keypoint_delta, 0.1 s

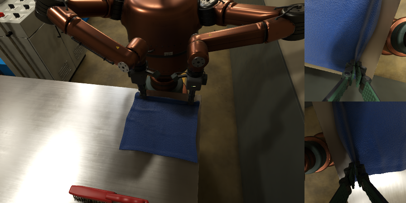R -87 726 620, 0 100 0, -19 1 -98, 4. L 139 727 573, 0 100 1, 18 -1 98, 4. Camera 759, -5 78 62, 100 6 0

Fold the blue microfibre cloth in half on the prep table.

R495458471500501504498501496 L494459471501499504500499495
